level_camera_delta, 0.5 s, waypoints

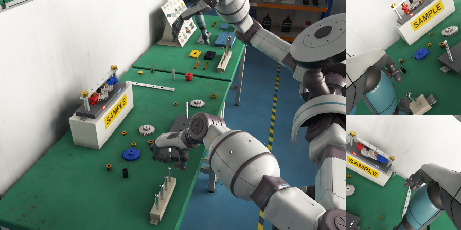R 77 506 1374, 0 100 0, -93 0 36, 119, tips 21 -13 152, 30 130 154, 6 130 155. L -16 766 864, -10 99 4, 90 10 -42, 24, tips 24 -26 134, 25 -87 135, 8 -54 93. Base. Camera 877, 0 55 84, 100 0 0

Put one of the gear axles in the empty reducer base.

R500500500 L500505500500500500497t500497500i500500499m500500499 B500500500
